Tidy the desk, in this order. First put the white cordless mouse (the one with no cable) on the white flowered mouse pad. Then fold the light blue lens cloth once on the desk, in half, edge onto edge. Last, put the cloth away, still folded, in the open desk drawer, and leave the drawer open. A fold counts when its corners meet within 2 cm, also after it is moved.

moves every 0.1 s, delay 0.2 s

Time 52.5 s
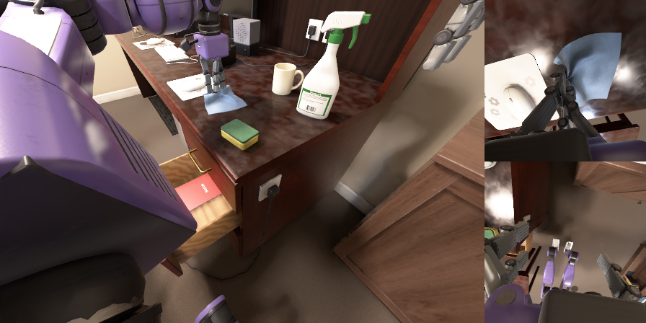C547 R575522301500600500557500418128e594485223 L474571410500600500554500416000e423514344

L511491484
L506495490
hold
hold
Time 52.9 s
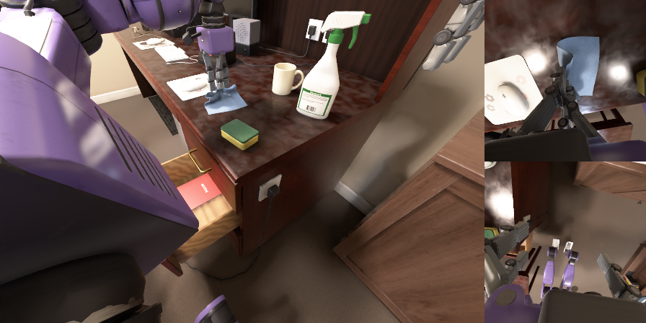C547 R575522301500600500557500418128e594485223 L478566404500600501554501416000e421514343

hold
hold
hold
hold
hold
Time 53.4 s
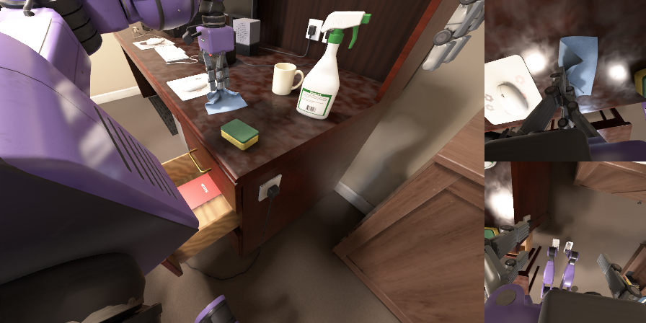C547 R575522301500600500557500418128e594485223 L478566404500600500554500416000e421514343

hold
L504502493500502500500
L507505487500505500500
L508506484500506500500
L509507483500506500500
L508510484500505500500
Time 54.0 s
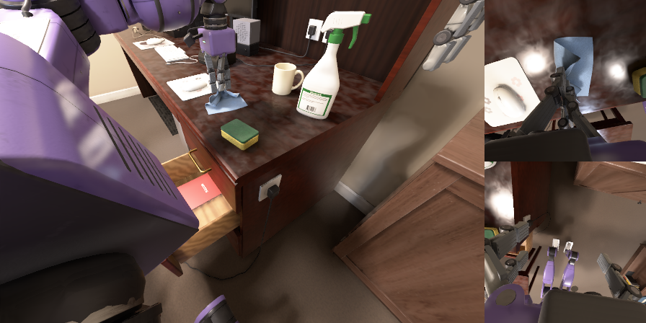C547 R576522301500600500557500418128e594485223 L480567401500600500551500414000e420515342

L507512487499504500500
L505514490
L504513493e498497498
L502508496
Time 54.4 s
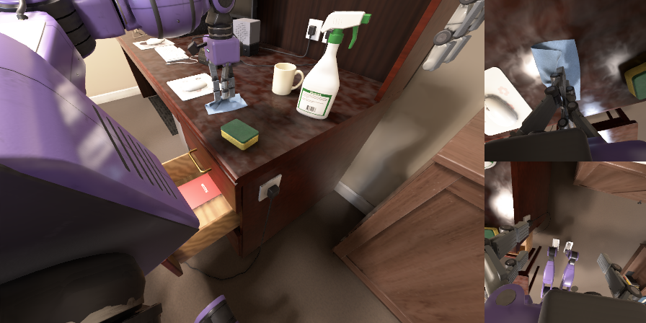C547 R576522301500600500557500418128e594485223 L483572394500600500544500410000e418515342

hold
hold
hold
hold
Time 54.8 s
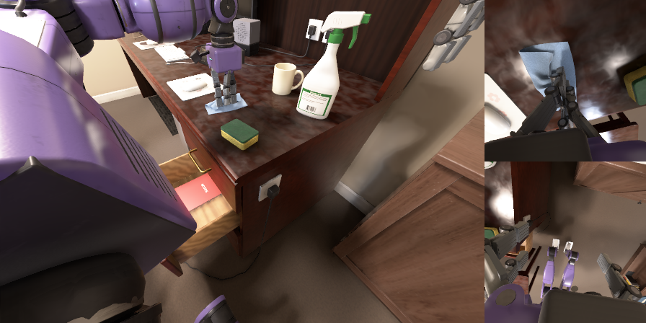C547 R575522301500600500557500418128e594485223 L484575392500600500544500410000e418514341

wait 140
L501499496
L503499493
L504499492
L504500493
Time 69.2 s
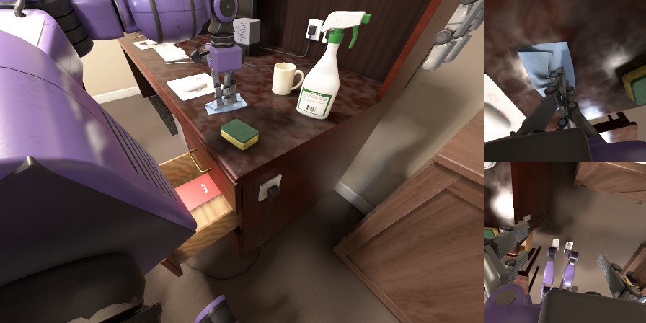C547 R575522301500600500557500418128e594485223 L485575391500600500544500410000e417514341

L502500496
hold
hold
hold
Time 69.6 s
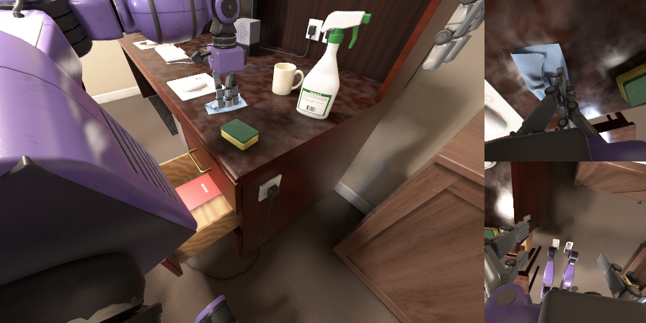C547 R575522301500600500557500418128e594485223 L486575389500600500544500410000e417515341

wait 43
L500489500500500500540
L499479501500500500540
L497478507500500500540
L494482513500500500540
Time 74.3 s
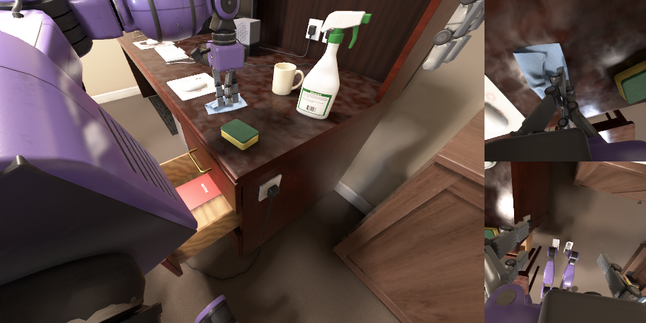C547 R575522301500600500557500418128e594485223 L486572389500600500544500410000e417515341

L492486518500500500540
L491490518500500500540
L494494511
L498498504
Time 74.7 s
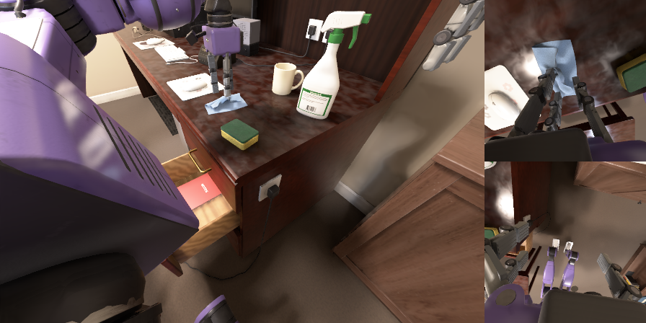C547 R575522301500600500557500418128e594485223 L483564395500600500544500410040e419514342

hold
hold
L501511500500500500484
L503520501
L503523502
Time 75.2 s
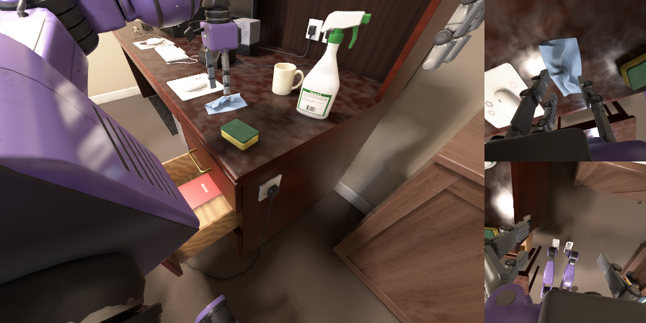C547 R575522301500600500557500418128e594485223 L482563397500600500544500410050e419514342

L503521502
L503517501
L502513501
L501507500
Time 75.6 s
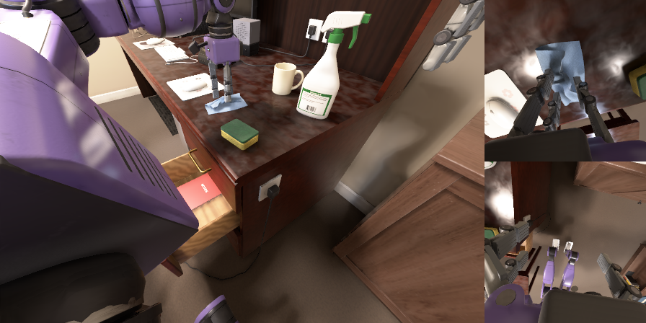C547 R575522301500600500557500418128e594485223 L483572397500600499544499410034e420515342

hold
hold
hold
hold
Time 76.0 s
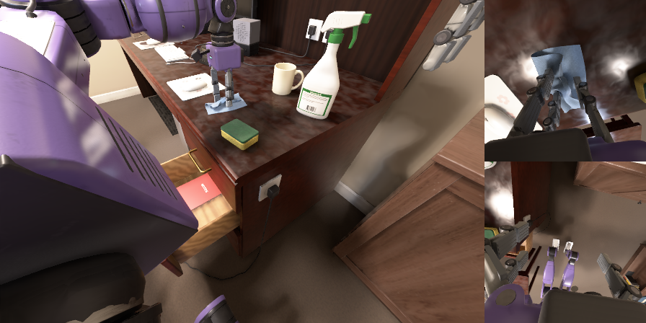C547 R575522301500600500557500418128e594485223 L484576398500600500544500410034e420515342

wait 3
L500501500500500500466
hold
L500501500
L500501500
L500502500
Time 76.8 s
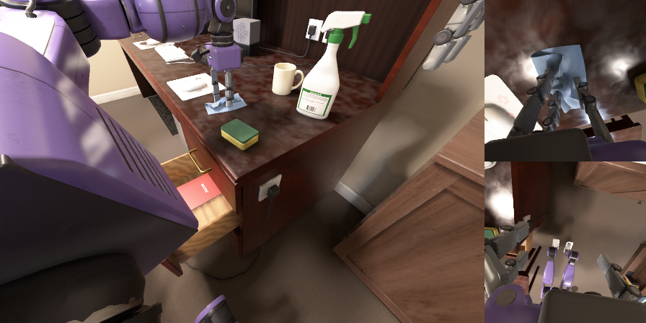C547 R575522301500600500557500418128e594485223 L484576398500600500544500410034e420515342

hold
L500501500
hold
hold
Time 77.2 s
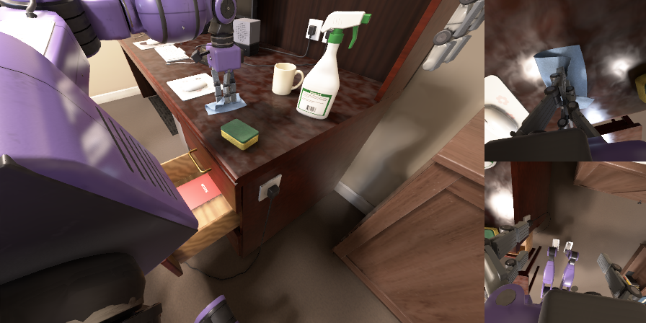C547 R575522301500600500557500418128e594485223 L484577398500600500544500410000e420515342

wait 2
L502498496500505500500
L504496492500510500500
L504496491500512500500e499497499
L504498492500513500500
L504500492500513500500
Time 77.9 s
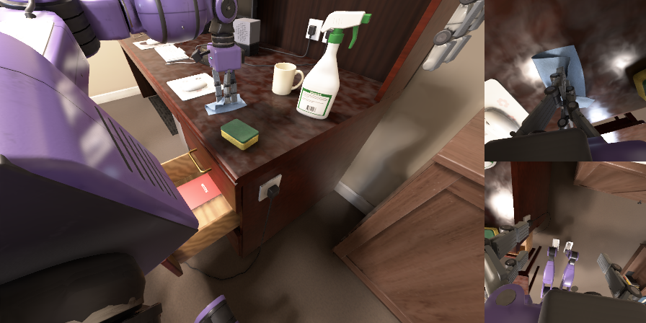C547 R575522301500600500557500418128e594485223 L485576396500600500537500407000e420515342

L503501493500511500500
L502501495500507500500
hold
L500500500
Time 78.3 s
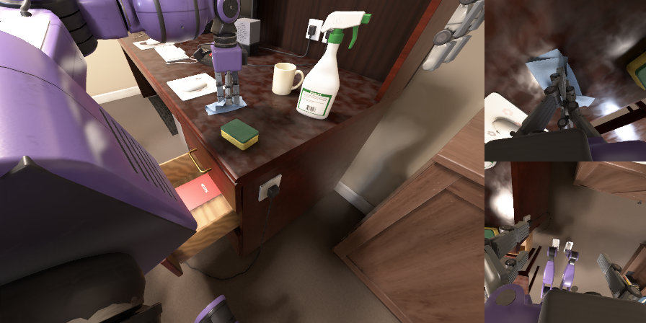C547 R575522301500600500557500418128e594485223 L486575393500600500521500402000e419514342

hold
hold
L496495505
L491491511
L489490513
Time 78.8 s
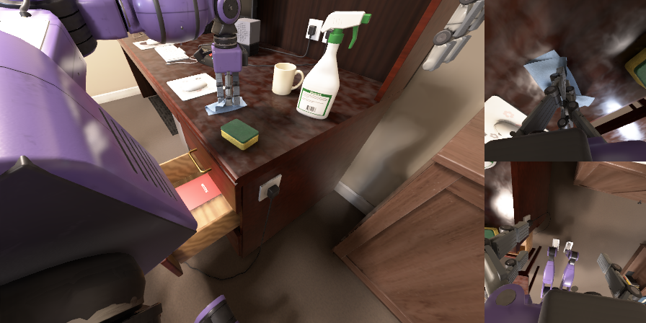C547 R575522301500600500557500418128e594485223 L487576392500600500517500401000e419514342

L489491513
L489494514
L489497515
L489498515
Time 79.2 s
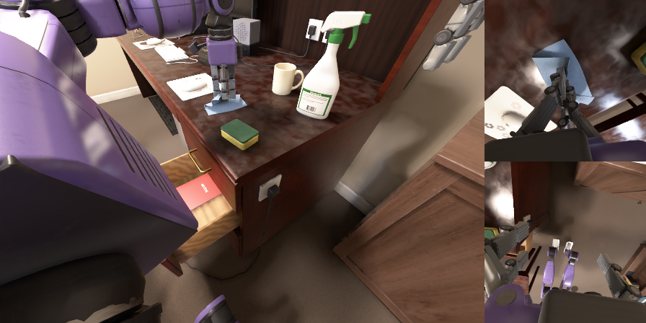C547 R575522301500600500557500418128e594485223 L482572397500600500517500401000e419515342

L489498514
L493499508
hold
hold
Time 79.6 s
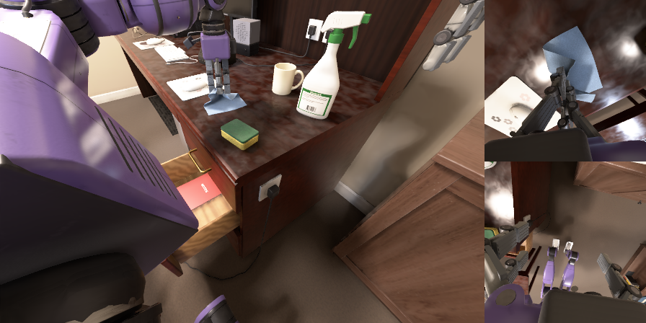C547 R575522301500600500557500418128e594485223 L477570403500600500517500401000e420515342

hold
hold
hold
hold
L497501506
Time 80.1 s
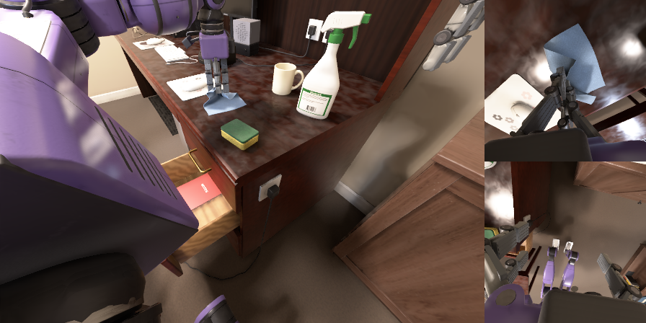C547 R575522301500600500557500418128e594485223 L477570404500600500517500401000e420515342

L494502510
L496504503
L499506493
L501507488
